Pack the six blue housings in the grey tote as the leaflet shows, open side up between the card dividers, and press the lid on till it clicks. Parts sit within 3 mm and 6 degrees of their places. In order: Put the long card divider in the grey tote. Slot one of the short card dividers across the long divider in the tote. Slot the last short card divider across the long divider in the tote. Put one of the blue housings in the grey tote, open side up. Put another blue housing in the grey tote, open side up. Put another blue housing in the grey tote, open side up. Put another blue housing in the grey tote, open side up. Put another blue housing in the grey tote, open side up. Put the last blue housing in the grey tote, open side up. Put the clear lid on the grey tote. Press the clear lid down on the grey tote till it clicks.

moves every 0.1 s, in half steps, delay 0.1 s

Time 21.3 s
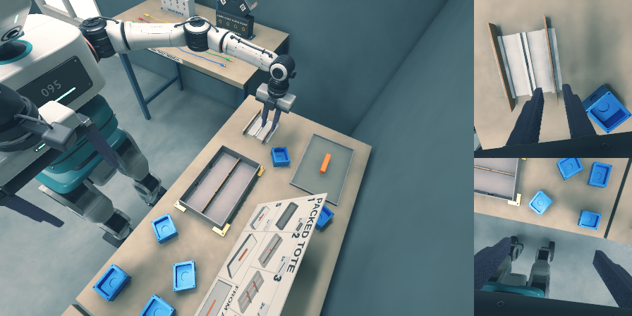C556 R428605297500600500453500412128e375572258 L537673404497600502587504450030e471600437

hold
L502500501
hold
hold
L500514500
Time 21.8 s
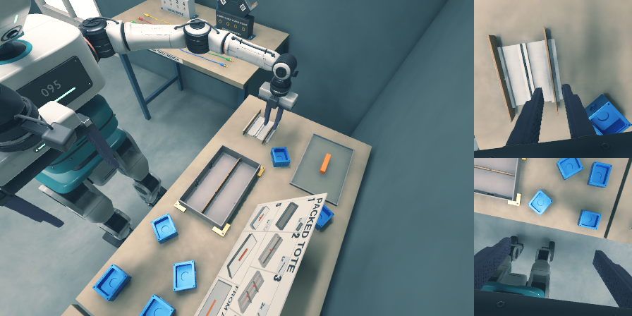C556 R428605297500600500453500412128e375572258 L540674406498600502587503450030e471601436

L500530500
L499540502
L499540502
L500534500
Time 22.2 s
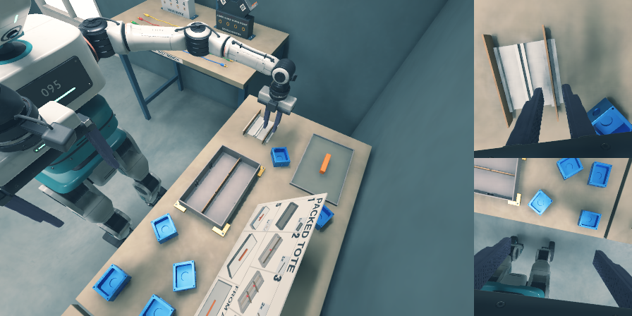C556 R428605297500600500453500412128e375572258 L539679407498600503587503450030e471604435

L501524498
L501514498
L500504500
hold
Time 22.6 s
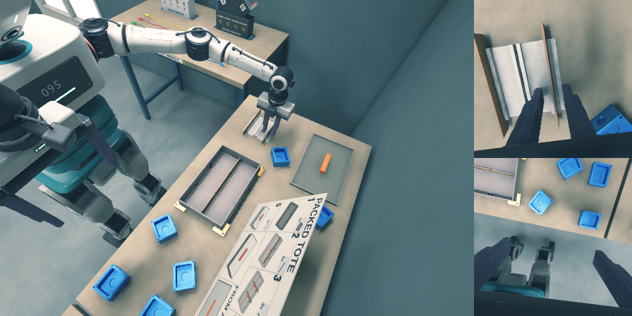C556 R428605297500600500453500412128e375572258 L539685406498600502587503450030e471607434

L500498500500500500470
L500500500
L500500500
hold
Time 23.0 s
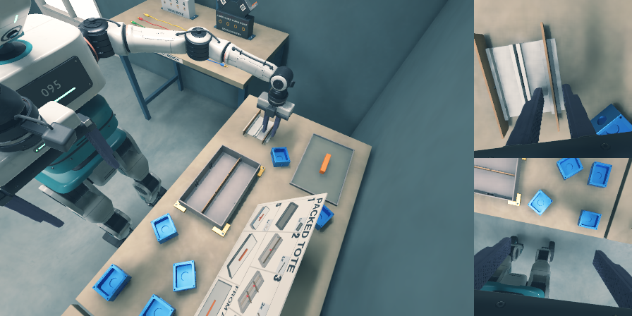C556 R428605297500600500453500412128e375572258 L539685406498600502587503450019e471606435

hold
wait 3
L500496500
L500488500
L501472498
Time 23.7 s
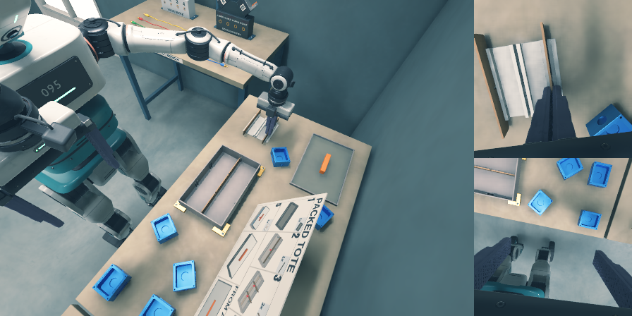C556 R428605297500600500453500412128e375572258 L539685407498600502587503450002e471606435

L497454495500502500500
L484438484500510500500
L473430473500520500500e497458522
L461446456499528502500
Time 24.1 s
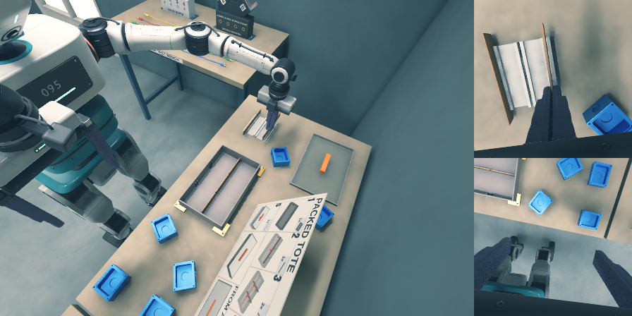C556 R428605297500600500453500412128e375572258 L538675405498600503585503447002e471602437

L456468446501534503500
L453486443501538503500
L452494445499538502500
L452498445497536501500
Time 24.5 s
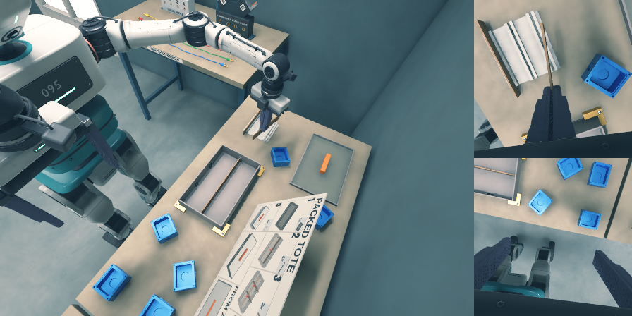C556 R428605297500600500453500412128e375572258 L529667394499600504569504428002e471597439

L455500444498536499500
L453504443500536500500e502494486
L453504441499536502500
L453500441499538502500
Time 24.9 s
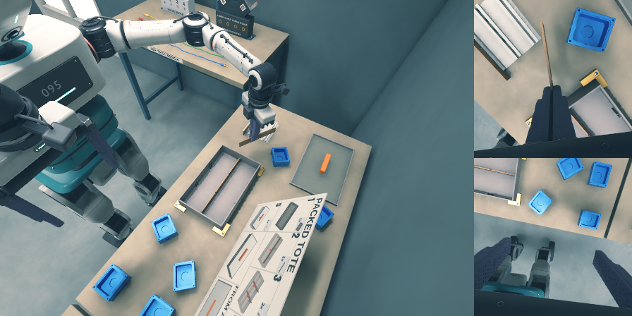C556 R428605297500600500453500412128e375572258 L519667382500600504547503412002e471596438

L453500443500538500500
L453498443500536500500
L453498443499536502500
L455498444499536502500
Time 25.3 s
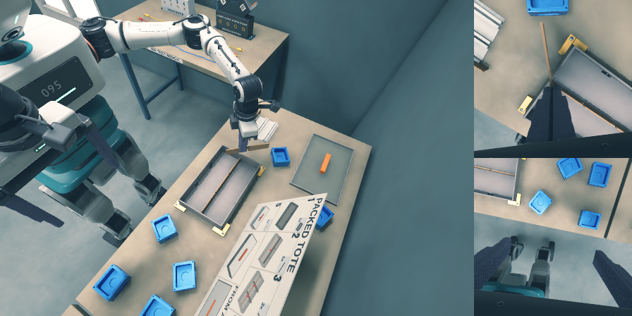C556 R428605297500600500453500412128e375572258 L509667369501600504520503402002e471596433

L455498444500538500500e500492466
L452500445500538500500
L453502443500536500500
L455506444500536500500
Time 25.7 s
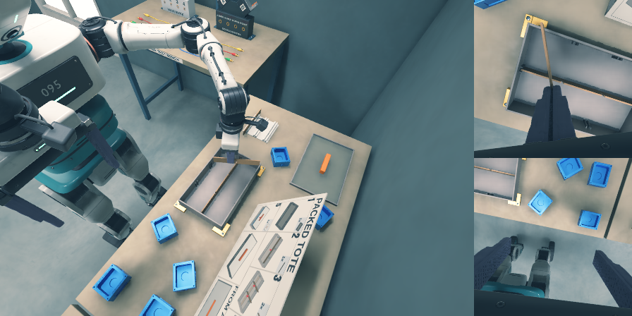C556 R428605297500600500453500412128e375572258 L499667356501600503491504400002e471595425

L454508446498536499500
L453512448497536501500
L455516448499534502500e494504460
L465514458500526500500
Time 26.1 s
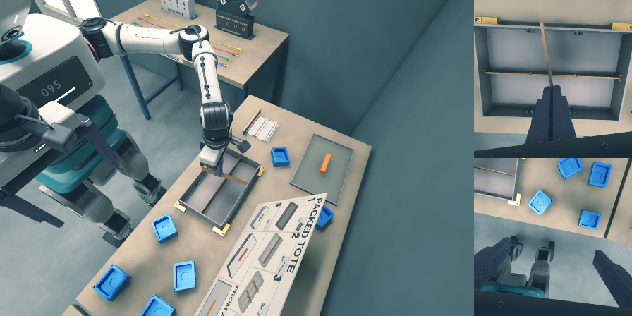C556 R428605297500600500453500412128e375572258 L489669344502600502464503407002e471597417

L476508469500518500500
L486504483500510500500
hold
hold
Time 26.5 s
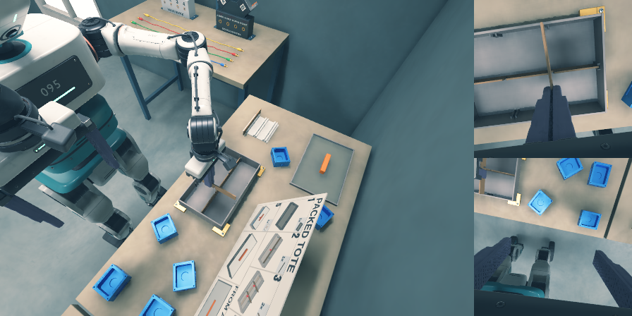C556 R428605297500600500453500412128e375572258 L484671337502600503450503413002e470598410

hold
L502506501
L502514501
L500518500
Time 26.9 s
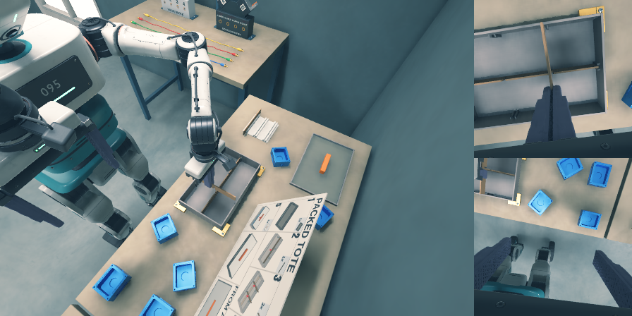C556 R428605297500600500453500412128e375572258 L484672337502600502450503413002e470598410

L500518500
L500520500
L500522500
L501524498
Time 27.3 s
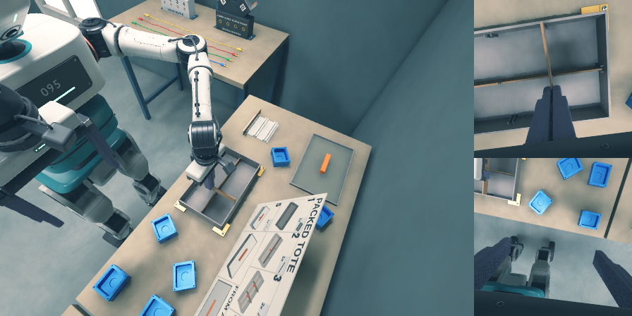C556 R428605297500600500453500412128e375572258 L484676337503600503450503413002e470600410

L499524497
L498524499
L498522499
L500522500
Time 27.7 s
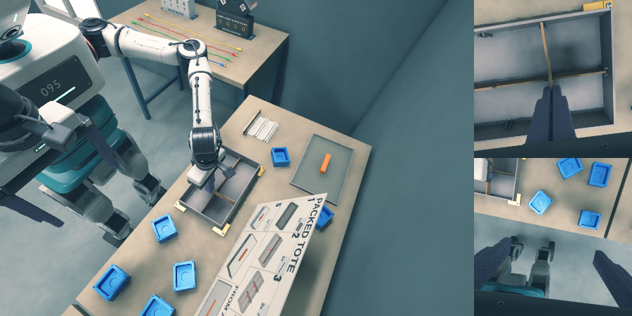C556 R428605297500600500453500412128e375572258 L484681337503600503450504413002e470603409

L500520500
L502514501
L502508501
hold
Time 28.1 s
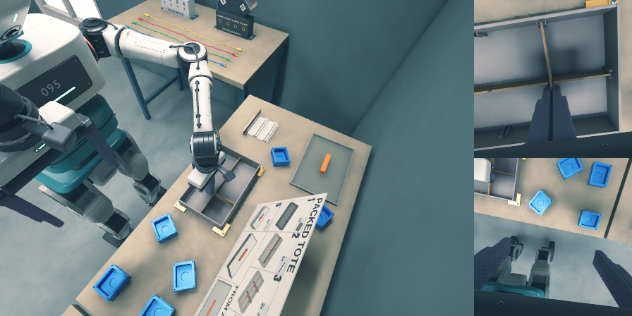C556 R428605297500600500453500412128e375572258 L484685336502600502450503413002e469605409

L500502500
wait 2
L499502502500500500524
L500500500
hold
L500500500
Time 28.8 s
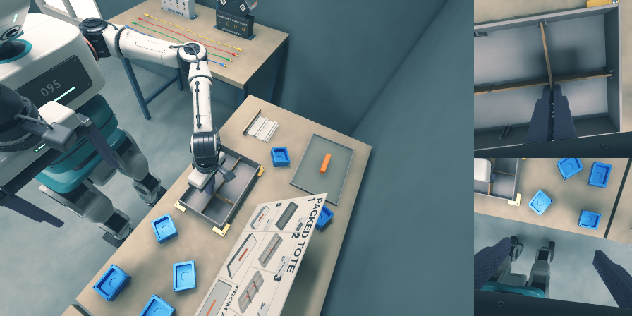C556 R428605297500600500453500412128e375572258 L484685337503600502450503413014e469605409

hold
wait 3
L502496501
L502490501
L500472500e501480503
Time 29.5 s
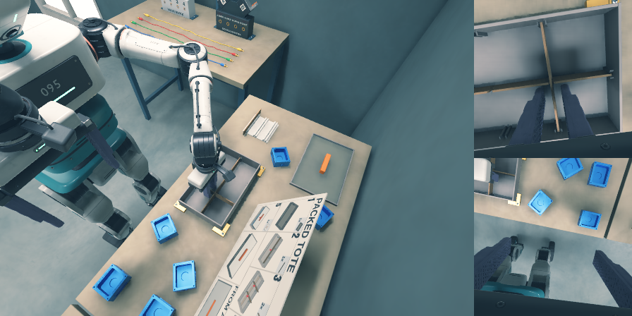C556 R428605297500600500453500412128e375572258 L484685337503600502450503413026e469605409

L499456502500498500504e504470508
L508448521500488500500
L518450543500476500500
L526462558499468502500
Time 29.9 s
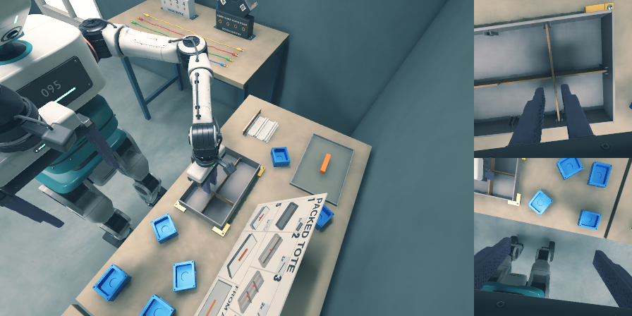C556 R428605297500600500453500412128e375572258 L485677339503600502454503411026e470600412

L530480564499466502500
L530492566500464500500
L530496564502464501500e502492555
L533500563502464501500e498494552
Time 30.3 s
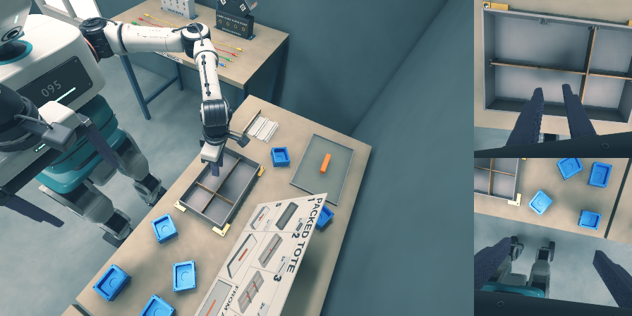C556 R428605297500600500453500412128e375572258 L490671352502600502478503402030e472598425

L535502563500464500500e497496551
L532500565500464500500
L532496565502464501500
L532498566502464501500
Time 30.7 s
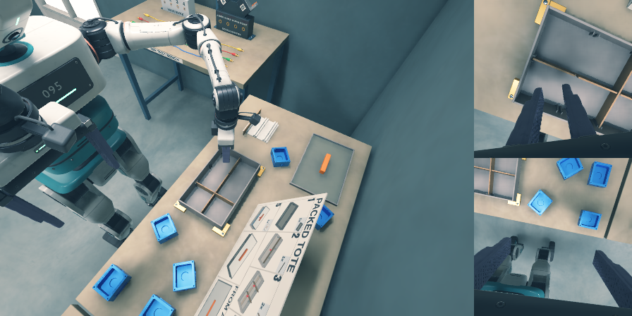C556 R428605297500600500453500412128e375572258 L498671367501600503506502400030e471597437

L532500565500464500500
L532500565500464500500
L530500564500464500500
L530500566500462500500e487494542
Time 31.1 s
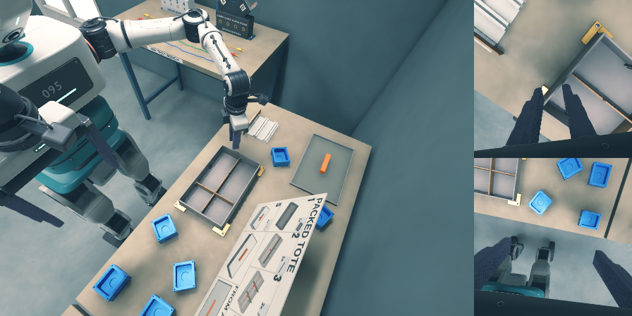C556 R428605297500600500453500412128e375572258 L504671381500600503533503406030e469598447

L530500566500464500500
L532502565502464501500
L532504565502464501500
L532506565500464500500
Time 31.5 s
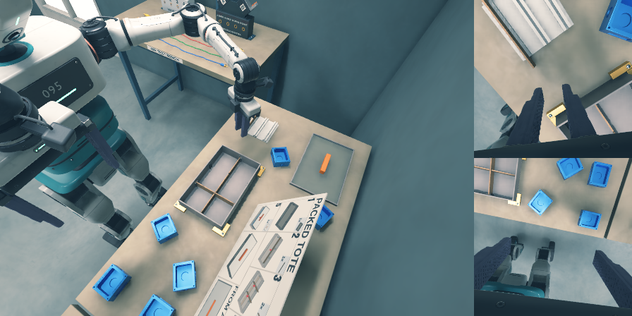C556 R428605297500600500453500412128e375572258 L511671396499600503558503419030e466597455

L530508566500464500500
L528510565501464498500
L527510561501466498500
L522510549500474500500
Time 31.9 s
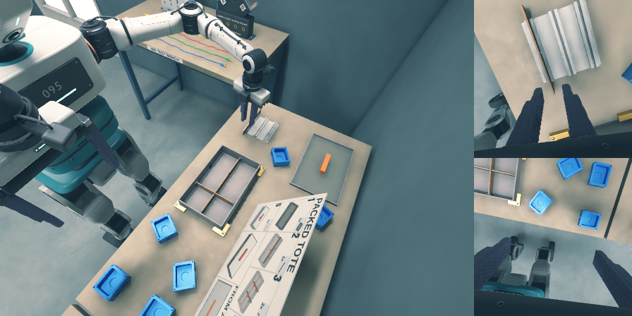C556 R428605297500600500453500412128e375572258 L517672410498600502578503438030e463599462

L515508534500482500500e498498508
L507504517e499496504
L503502505e500496500
L500502500502500501500
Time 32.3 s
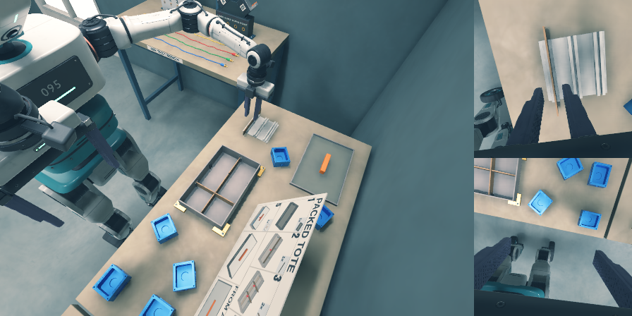C556 R428605297500600500453500412128e375572258 L520674418498600502586503450030e462599465

hold
hold
L500514500
L501528498
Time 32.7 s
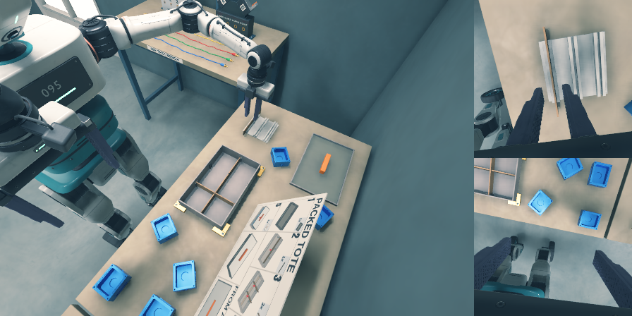C556 R428605297500600500453500412128e375572258 L520674418498600503586503450030e462599464

L501538498
L500538500
L499534502
L499526502
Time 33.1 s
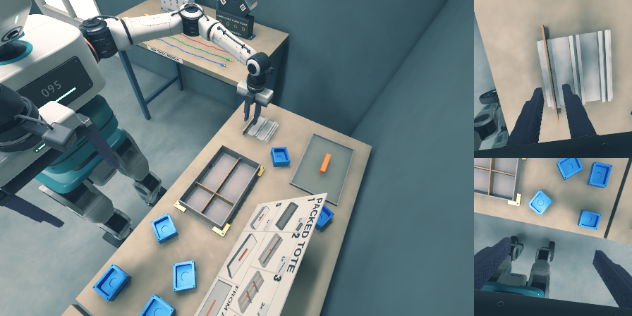C556 R428605297500600500453500412128e375572258 L520681418497600503586504450030e463602463

L500514500
hold
hold
L500500500500498500470
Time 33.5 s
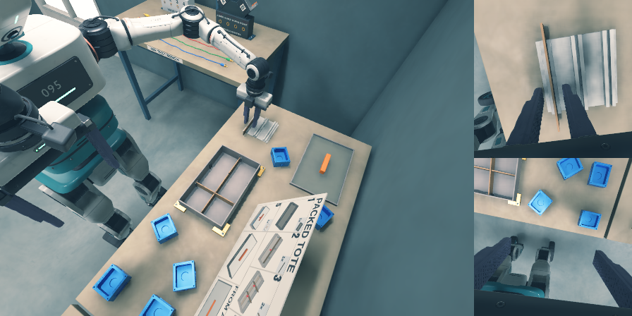C556 R428605297500600500453500412128e375572258 L520685418498600503586504450030e463603463

hold
hold
hold
hold
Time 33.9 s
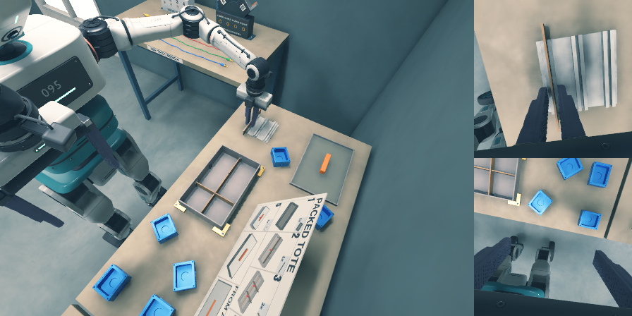C556 R428605297500600500453500412128e375572258 L520685418498600503587503450004e463603463

hold
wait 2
L501498498
L501490498
L501472498
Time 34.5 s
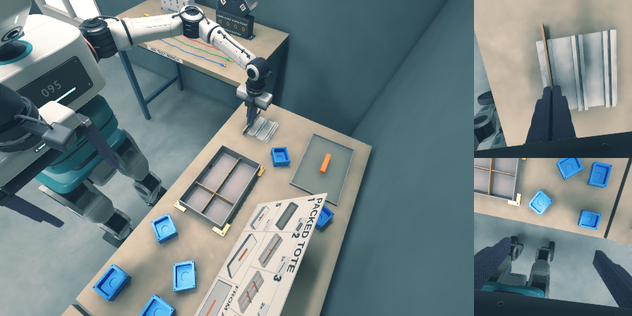C556 R428605297500600500453500412128e375572258 L520685418497600503587504450002e463603463

L499454497500502500500
L494442486500512500500
L488438471500522500500
L483450459500530500500
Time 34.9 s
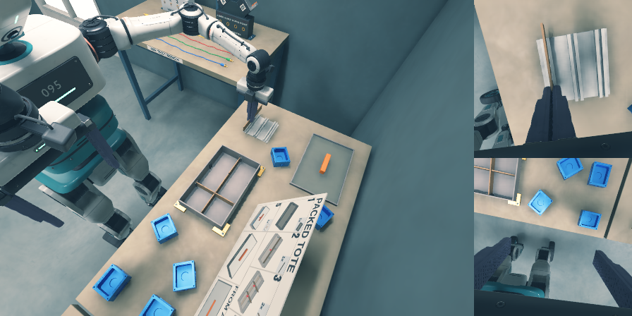C556 R428605297500600500453500412128e375572258 L520676417498600503585503447002e463600464

L478468451500534500500e507482483
L476482450500536500500
L478490451500538500500
L478496449499538502500
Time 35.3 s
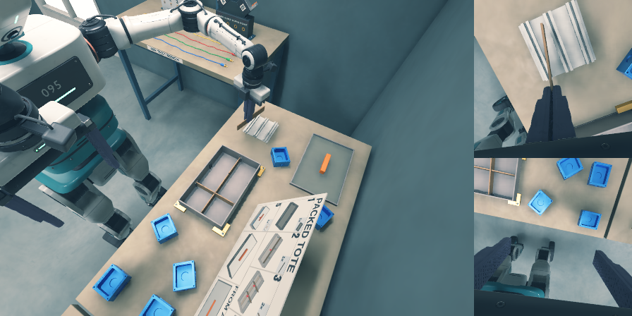C556 R428605297500600500453500412128e375572258 L516668407499600503569503428002e464597460

L478498449499536502500
L478500451500536500500
L479500454500536500500
L478500451498536499500
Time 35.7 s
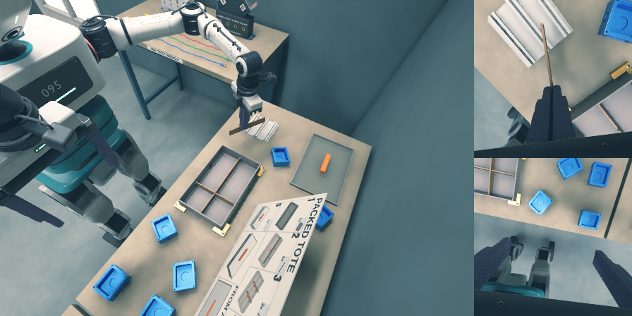C556 R428605297500600500453500412128e375572258 L511667396500600504546503411002e466597455

L478500451498536499500e508492475
L478500451500538500500
L478498449500538500500
L478500451500536500500
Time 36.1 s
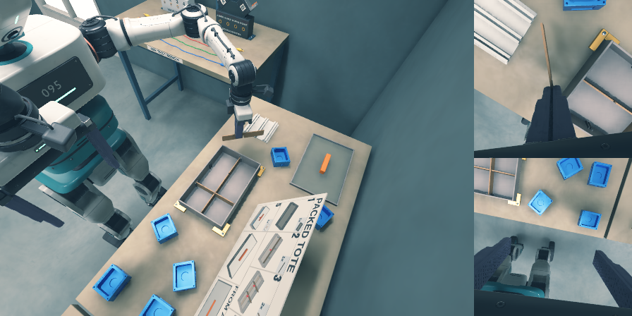C556 R428605297500600500453500412128e375572258 L507667385501600503519503402002e468596449

L478502451500536500500
L478504449500536500500
L481506448500536500500
L481508448500536500500
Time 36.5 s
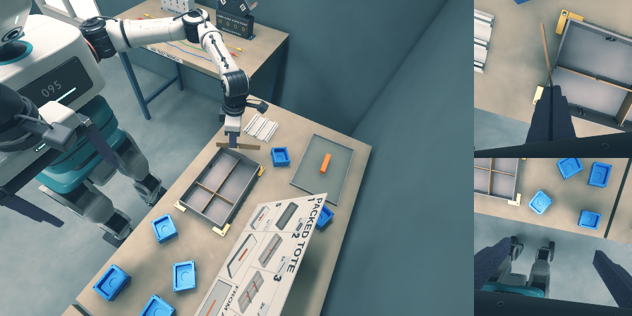C556 R428605297500600500453500412128e375572258 L502667374502600503491503400002e470596441

L479508447498536499500
L478508451498536499500
L480510456500534500500e504500461
L486512464500526500500e501500469
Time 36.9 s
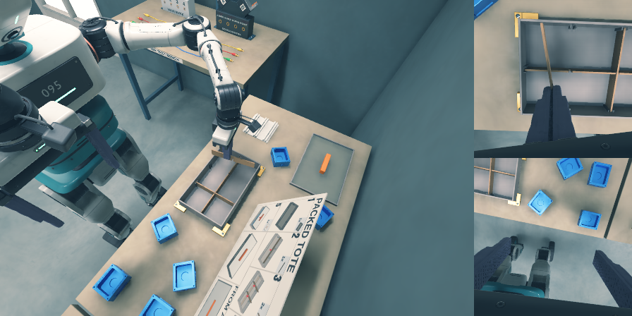C556 R428605297500600500453500412128e375572258 L498669362502600502464503407002e471598433

L491510474500518500500e501500477
L496506486500510500500
hold
hold
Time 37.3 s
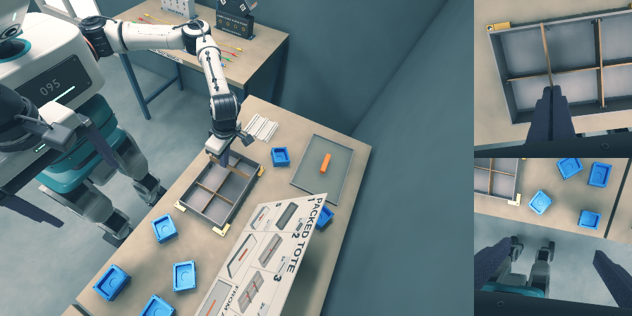C556 R428605297500600500453500412128e375571258 L496671356503600502450503413002e472597427

hold
R500494500 L498500499
L498506499
L500514500
